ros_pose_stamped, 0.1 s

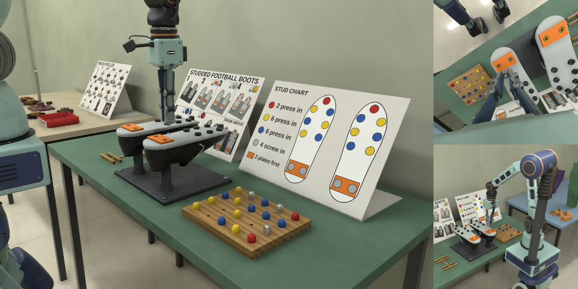R 416 15 203, 0 -1 -100, 22 98 -1, 14. Base. Camera -37 -772 404, 58 76 -30, 79 -61 0
pose: {position: {x: 0.4158, y: 0.0155, z: 0.2034}, orientation: {x: 0.108, y: 0.994, z: -0.004, w: 0.001}}
gripper: {position: 0.0144}
base: {forward: 0.0000, left: 0.0000, turn_left: 0.000}

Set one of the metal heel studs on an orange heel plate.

pose: {position: {x: 0.4088, y: 0.0702, z: 0.1984}, orientation: {x: -0.035, y: 0.999, z: 0.002, w: 0.000}}
gripper: {position: 0.0000}
base: {forward: 0.0000, left: -0.0001, turn_left: 0.000}
